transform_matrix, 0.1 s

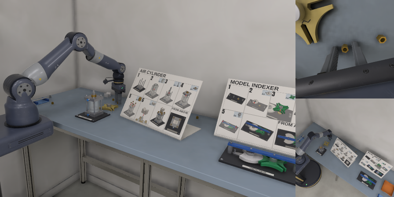R 642 -129 16, 0 0 -100, 43 90 0, 32. Base. Camera -584 -1074 523, 82 48 -30, 52 -85 5
matrix: -0.901 0.433 -0.003 0.642 0.433 0.901 0.004 -0.129 0.005 0.003 -1.000 0.016; gripper: 0.032
base: 0.000 0.000 0.000

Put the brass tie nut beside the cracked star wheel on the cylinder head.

matrix: -0.901 0.433 -0.002 0.642 0.433 0.901 0.004 -0.129 0.004 0.003 -1.000 0.016; gripper: 0.000
